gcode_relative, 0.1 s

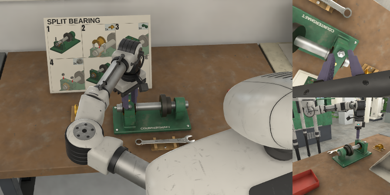R 791 12 1014, 0 0 -100, -40 92 0, 30. Camera -80 343 1908, 67 -30 -68, -39 -92 3

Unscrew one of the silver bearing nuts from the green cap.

G91 G1 X0.4 Y0.0 Z-0.1
